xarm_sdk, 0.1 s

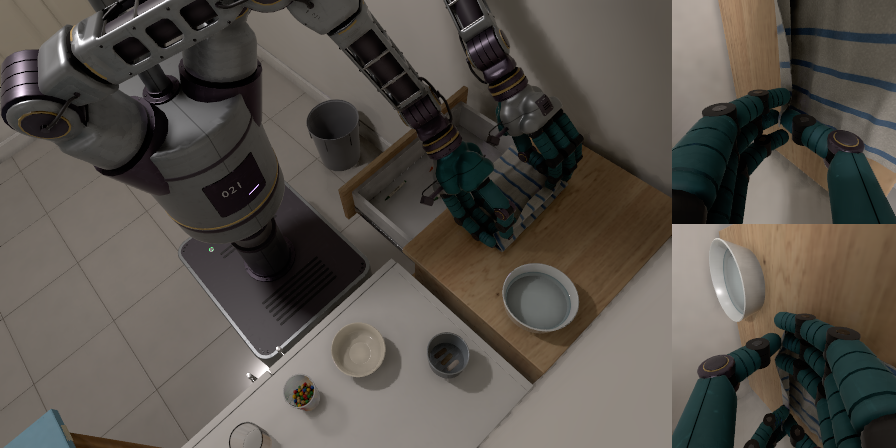R 670 396 195, 72 2 -69, -69 0 -72, 0, tips 0 -19 232, 37 -1 232, 0 9 236, -37 -2 232. L 668 615 197, 72 1 -70, -70 1 -72, 0, tips 0 9 230, 37 -4 232, 0 -18 237, -37 -4 232. Camera 924 -135 1220, -46 22 -86, 65 74 -15
right.set_servo_cartesian([670.0, 395.7, 194.9, -133.9, 0.9, -89.3])
right.set_gripper_position(0)
right.move_thumb(0.0, -18.7, 232.4)
right.move_index(36.8, -1.5, 231.7)
right.move_middle(0.0, 8.7, 236.0)
right.move_ring(-36.8, -2.0, 231.7)
left.set_servo_cartesian([668.0, 614.7, 196.7, -134.1, 0.5, -90.0])
left.set_gripper_position(0)
left.move_thumb(0.0, 8.8, 230.2)
left.move_index(36.8, -3.6, 231.6)
left.move_middle(0.0, -18.0, 236.6)
left.move_ring(-36.8, -4.0, 232.1)

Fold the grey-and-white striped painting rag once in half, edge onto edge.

right.set_servo_cartesian([645.5, 395.0, 195.0, -133.9, 0.7, -89.6])
right.move_thumb(0.0, -5.4, 226.8)
right.move_index(36.9, -1.0, 232.2)
right.move_middle(0.0, -2.4, 231.7)
right.move_ring(-36.9, -1.7, 232.0)
left.set_servo_cartesian([642.5, 614.1, 195.7, -134.0, 0.3, -90.1])
left.set_gripper_position(1)
left.move_thumb(0.0, 0.6, 226.8)
left.move_index(36.9, -3.2, 231.4)
left.move_middle(0.0, -3.9, 231.4)
left.move_ring(-36.9, -4.0, 232.2)
